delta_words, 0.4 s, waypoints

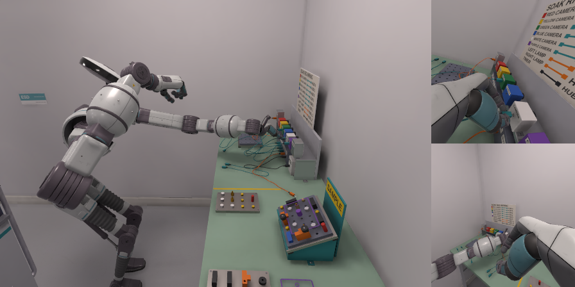R -187 262 1142, 5 78 63, 94 -26 24, 9, tips 21 37 153, 23 79 155, 9 54 92. L 390 617 1494, 81 59 -2, -1 -1 -100, 0, tips 23 -43 153, 24 -72 155, 9 -55 79. Base. Camera 786, -1 40 92, 100 4 0

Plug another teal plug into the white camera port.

R right 0 open 1t500500500i500501500m500500500 L right 3 down 1 close 1t502491497i501508497m500500500
